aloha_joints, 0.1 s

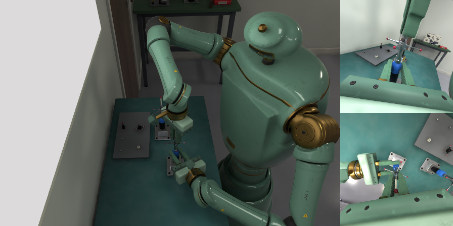R joints 127 12 -107 104 -90 89 -138, 404 -6 178, 0 0 -100, 26 -96 0, 12. L joints 29 35 -43 114 117 -47 131, 406 -7 92, 8 -99 -10, -100 -8 0, 24. Torso joints 311. Base. Camera 665 535 895, -29 -65 -70, -91 41 -1
[0.514, 0.609, -0.743, 1.992, 2.044, -0.818, 2.280, 0.22, 2.213, 0.217, -1.870, 1.818, -1.579, 1.548, -2.400, 0.11, 0.311, 0.000, 0.000, 0.000]

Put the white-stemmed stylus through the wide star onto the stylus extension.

[0.515, 0.609, -0.743, 1.990, 2.044, -0.818, 2.280, 0.00, 2.209, 0.219, -1.873, 1.822, -1.583, 1.542, -2.396, 0.00, 0.311, 0.000, 0.000, 0.000]
